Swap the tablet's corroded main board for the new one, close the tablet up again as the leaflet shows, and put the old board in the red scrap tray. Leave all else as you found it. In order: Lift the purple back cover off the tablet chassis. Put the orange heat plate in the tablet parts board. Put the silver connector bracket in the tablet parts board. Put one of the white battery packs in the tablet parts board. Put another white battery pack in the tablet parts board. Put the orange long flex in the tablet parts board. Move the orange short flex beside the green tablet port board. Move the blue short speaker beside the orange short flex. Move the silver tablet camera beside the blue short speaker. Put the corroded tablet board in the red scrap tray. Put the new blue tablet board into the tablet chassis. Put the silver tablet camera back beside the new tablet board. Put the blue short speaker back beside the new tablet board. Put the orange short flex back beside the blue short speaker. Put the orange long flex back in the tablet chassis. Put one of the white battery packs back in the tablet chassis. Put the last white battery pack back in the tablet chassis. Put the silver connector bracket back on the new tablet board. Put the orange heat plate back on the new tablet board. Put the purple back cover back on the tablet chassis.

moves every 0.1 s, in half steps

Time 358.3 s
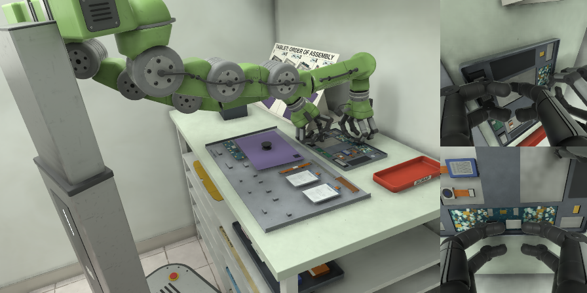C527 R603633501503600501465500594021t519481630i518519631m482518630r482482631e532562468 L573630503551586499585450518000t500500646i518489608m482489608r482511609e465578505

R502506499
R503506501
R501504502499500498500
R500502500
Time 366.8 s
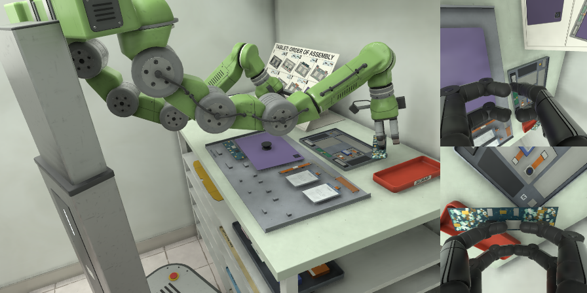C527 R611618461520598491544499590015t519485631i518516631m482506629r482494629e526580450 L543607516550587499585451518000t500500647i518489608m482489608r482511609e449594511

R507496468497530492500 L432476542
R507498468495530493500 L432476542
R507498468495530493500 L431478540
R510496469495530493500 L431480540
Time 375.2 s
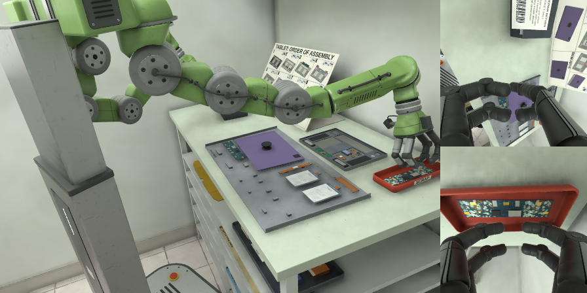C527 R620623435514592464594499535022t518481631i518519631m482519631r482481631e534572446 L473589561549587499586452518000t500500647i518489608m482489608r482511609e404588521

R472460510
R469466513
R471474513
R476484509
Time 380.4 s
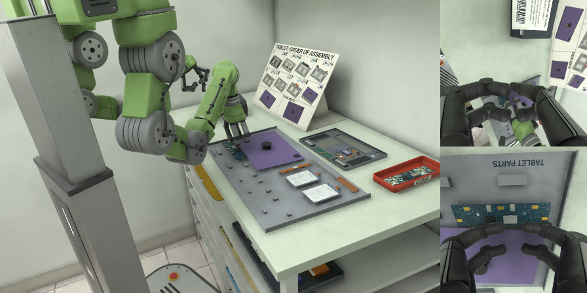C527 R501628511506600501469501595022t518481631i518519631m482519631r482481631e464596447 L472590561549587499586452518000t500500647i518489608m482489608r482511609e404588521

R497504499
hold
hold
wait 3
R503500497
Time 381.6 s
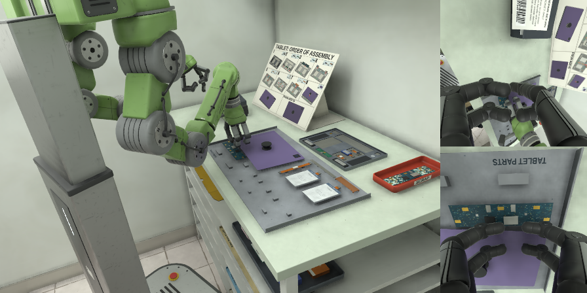C527 R502629511506600502469500595022t518481631i518519631m482519631r482481631e464597447 L472590561549587499586452518000t500500647i518489608m482489608r482511609e404588521

R496500495
R495502493
R495504493
R498504494
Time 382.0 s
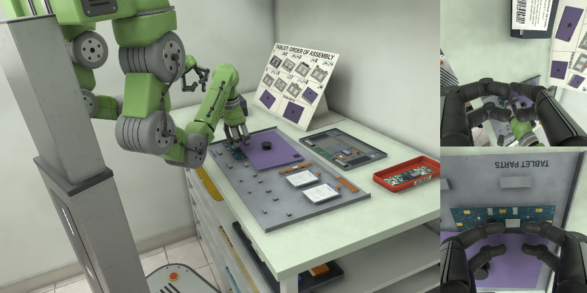C527 R501630510506600502469500595022t518481631i518519631m482519631r482481631e464597446 L472590561549587499586452518000t500500647i518489608m482489608r482511609e404588521

R499504498
R500504500
hold
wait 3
R497502497
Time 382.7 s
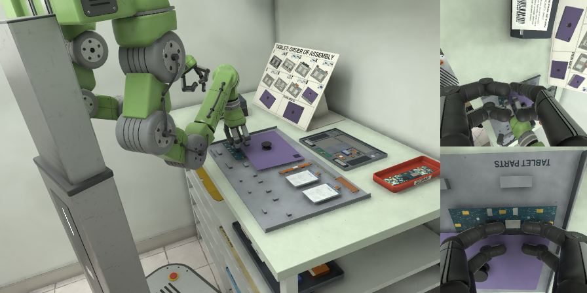C527 R501631510506600502469500595022t518481631i518519631m482519631r482481631e464598446 L472590561549587499586452518000t500500647i518489608m482489608r482511609e404588521

hold
R497504499
R499502498
R499502498
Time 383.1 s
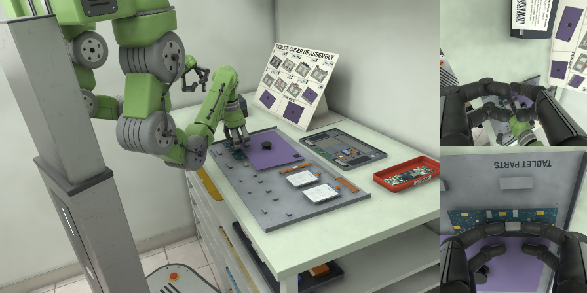C527 R501632510506600502469500595022t518481631i518519631m482519631r482481631e464599445 L472590561549587499586452518000t500500647i518489608m482489608r482511609e404588521

hold
hold
R499498498t500503500i500497500m500497500r500503500
R499496498t500505500i500495500m500495500r500505500
Rt500505500i500495500m500495500r500505500
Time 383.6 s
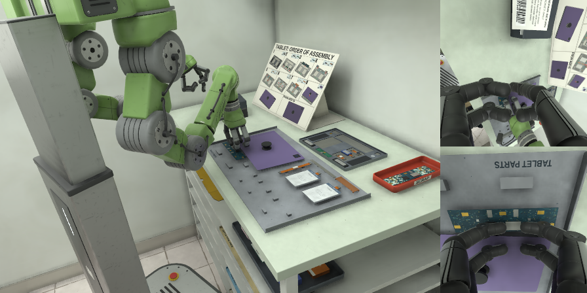C527 R501631510506600502469500595016t518484631i518516631m482516631r482484631e464598445 L472590561549587499586452518000t500500647i518489608m482489608r482511609e404588521

Rt500504500i500495500m500495500r500505500
Rt500499500i500499500m500495500r500505500
Ri500499499m500495500r500505500
Rm500495500r500505500
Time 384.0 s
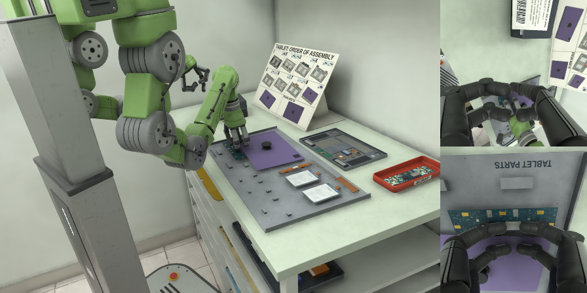C527 R501631510506600502469500595016t518483631i518516631m482510631r482490631e464598445 L472590561549587499586452518000t500500647i518489608m482489608r482511609e404588521

Rm500495500r500505500
Rm500495500r500505500
Rt500505498i500494497m500496497r500504497
Rt500510495i500486493m500489492r500511492
Rt500515492i500479488m500483487r500518487
Rt500516490i500478486m500482487r500518487
Ri500477485
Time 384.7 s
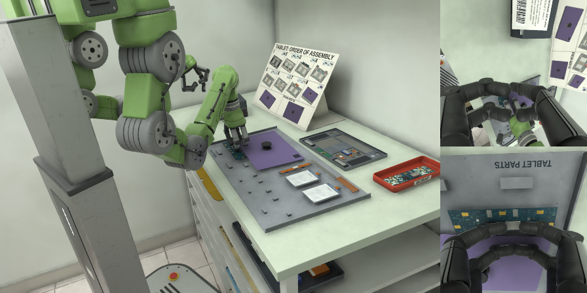C527 R501631510506600502469500595015t518484632i518516631m482505629r482495629e464598445 L472590561549587499586452518000t500500647i518489608m482489608r482511609e404588521

hold
hold
R497496499
R497490499
R497480499
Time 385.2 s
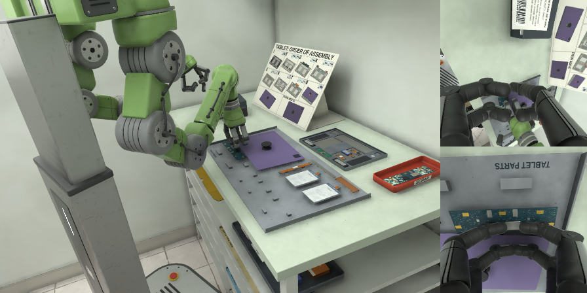C527 R501630510506600502469500595015t518484632i518515631m482505629r482495629e464598445 L472590561549587499586452518000t500500647i518489608m482489608r482511609e404588521

R499472498
R508462497
R518460498500498500500
R539470497
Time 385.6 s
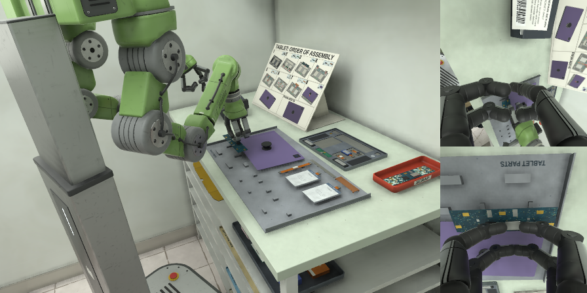C527 R503623509506600502468500595015t518484632i518515631m482505629r482495629e464592446 L472590561549587499586452518000t500500647i518489608m482489608r482511609e404588521

R557486494
R573496491
R579500490
R581500490
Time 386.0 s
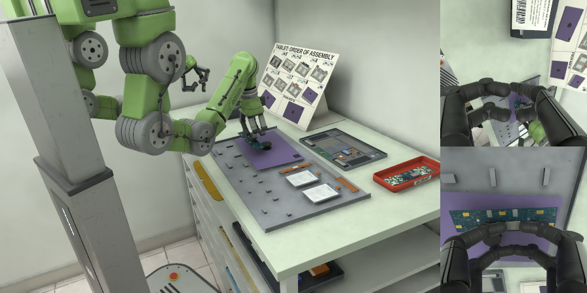C527 R519622508506600502468500595015t518484632i518515631m482505629r482495629e470591451 L472590561549587499586452518000t500500647i518489608m482489608r482511609e404588521

R581498490
R579498490501498497500
R578498493
R578498493
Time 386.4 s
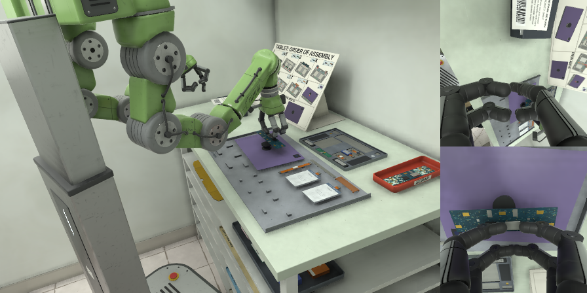C527 R535622506506600502467500594015t518484632i518515631m482505629r482495629e479590455 L472589561549587499586452518000t500500647i518489608m482489608r482511609e404588521

R578498493
R578498491
R578496493
R578498493499498498500
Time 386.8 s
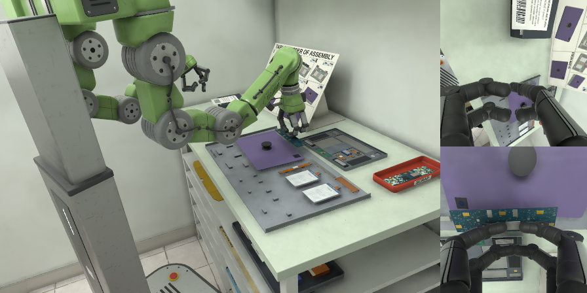C527 R552622505506600502467500594015t518484632i518515631m482505629r482495629e490588459 L472590561549587499586452518000t500500647i518489608m482489608r482511609e404588521

R578500493
R578500493
R578498493
R576496492
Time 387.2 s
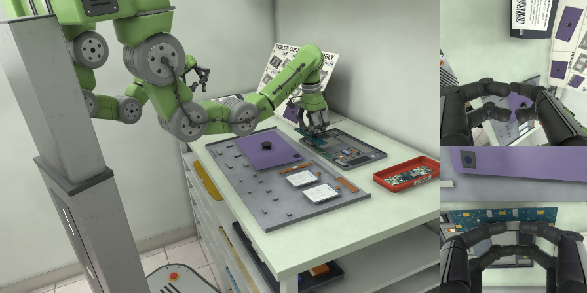C527 R569623503505600501466501594015t518484632i518515631m482505629r482495629e501584463 L472590561549587499586452518000t500500647i518489608m482489608r482511609e404588521

R576496492
R578498493501498497500
R581498494
R580498492
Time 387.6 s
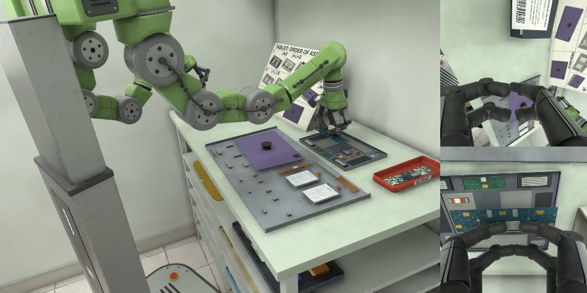C527 R585623502505600501466501594015t518484632i518515631m482505629r482495629e514577465 L472589561549587499586452518000t500500647i518489608m482489608r482511609e404588521

R578498493
R575500494
R567502497t501516489i499478486
R549514499
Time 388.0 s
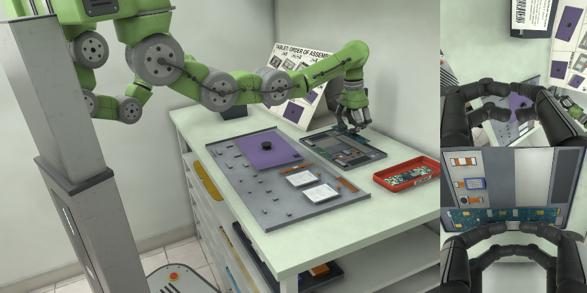C527 R601624500505600501466501594015t519484632i518515631m482505629r482495629e526566466 L473590561549587499586452518000t500500647i518489608m482489608r482511609e404588521

R530526500
R511532500
R503526501
R496520501
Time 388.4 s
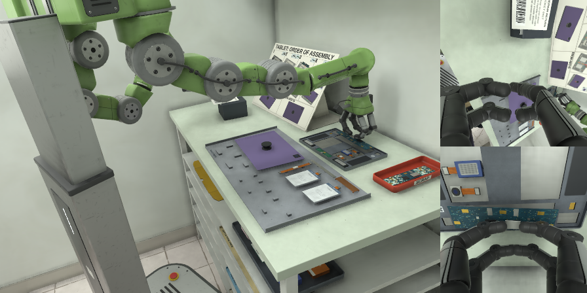C527 R604630500506600501466501594015t520484632i518515631m482505629r482495629e529561467 L472589561549587499586452518000t500500647i518489608m482489608r482511609e404588521

R496510501
R496504499
hold
hold
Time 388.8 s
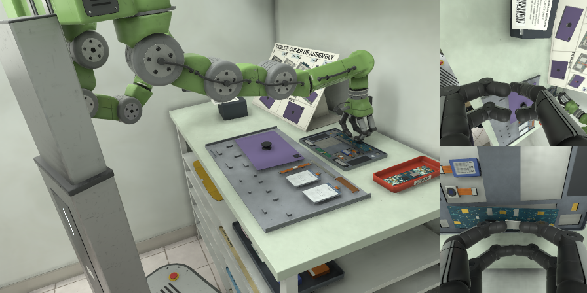C527 R604631501506600502466501594015t520484632i518515631m482505629r482495629e529562467 L472590561549587499586452518000t500500647i518489608m482489608r482511609e404588521

hold
hold
R494496500
hold
hold
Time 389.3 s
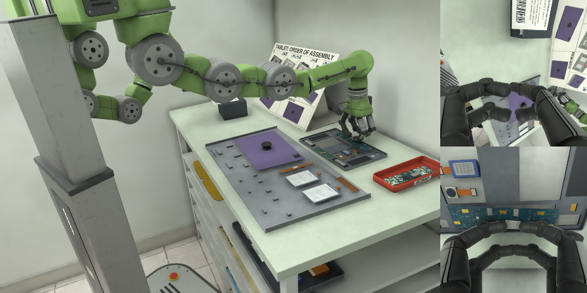C527 R603631501506600502466501594015t520484632i518515631m482505629r482495629e529563467 L472590561549587499586452518000t500500647i518489608m482489608r482511609e404588521

hold
R496498499500496500500
R494498500500494500500
R494500500500494500500
R494500500500496500500
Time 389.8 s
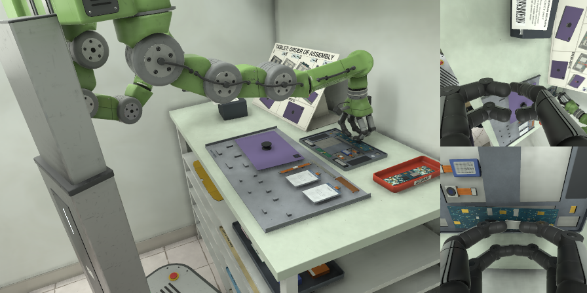C527 R603631501506600502463501593015t520484632i518515631m482505629r482495629e529563467 L472590561549587499586452518000t500500647i518489608m482489608r482511609e404588521

R494502500500494500500
R494500500
R494500500502496499500
Ri501478486
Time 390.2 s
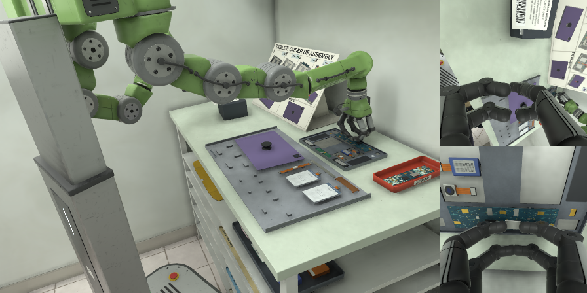C527 R602632501506600502460500592015t520484632i518515631m482505629r482495629e528564467 L472590561549587499586452518000t500500647i518489608m482489608r482511609e404588521

Ri501478486
Ri501478486
Ri502478486
Ri502478486
Ri502478486
R497498499i502478486
R497498499497502499500i502478486
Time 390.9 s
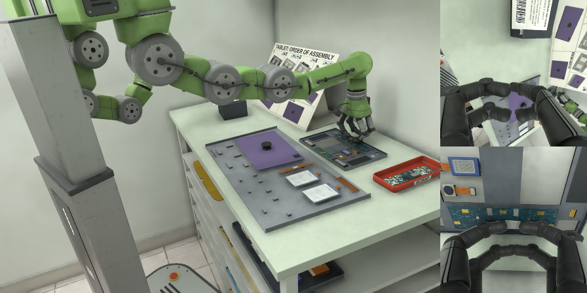C527 R602632501506600503459500591015t520484632i518515631m482505629r482495629e528564467 L472590561549587499586452518000t500500647i518489608m482489608r482511609e404588521

R497500499i502478486
R497500499i502478486
Ri502478486
R497498499t498517488i502478486
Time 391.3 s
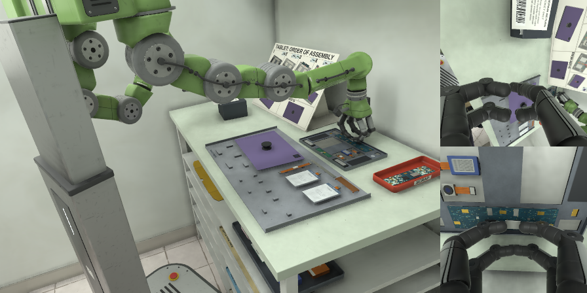C527 R603632501507600502460501592015t520484632i518515631m482505629r482495629e528563467 L472590561549587499586452518000t500500647i518489608m482489608r482511609e404588521

Ri502478486
Ri503478487
Rt501516489i503477486
Rt502516490i502477485
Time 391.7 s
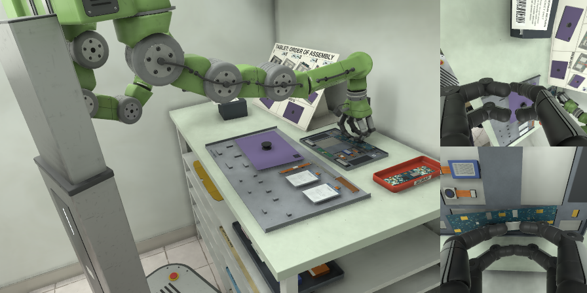C527 R603632501506600502460501592015t517485631i518516632m482505629r482495629e529563467 L472589561549587499586452518000t500500647i518489608m482489608r482511609e404588521

Ri502477485
Ri502477485
Ri502477485
Rt500516489i502477485
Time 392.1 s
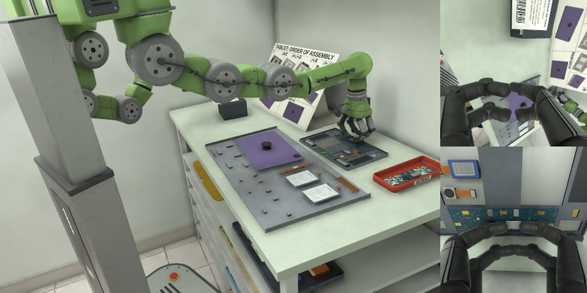C527 R603632501506600502460501592015t519485632i518516632m482505629r482495629e529563467 L472590561549587499586452518000t500500647i518489608m482489608r482511609e404588521

Ri502477485
R497498499i502477485
Ri502477485
R497496499502502499500i502477485
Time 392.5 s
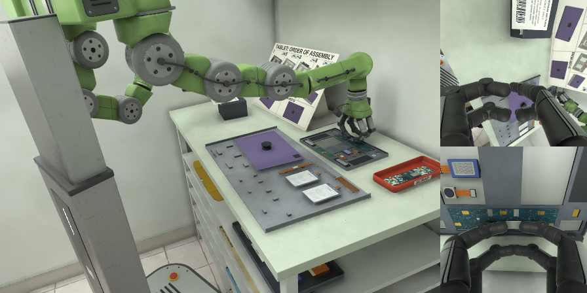C527 R603632501506600502460501592015t519485632i518516632m482505629r482495629e529563467 L472590561549587499586452518000t500500647i518489608m482489608r482511609e404588521

R497496499i502477485
Ri502477485
Ri502477485
R497498499501500502500i502477485
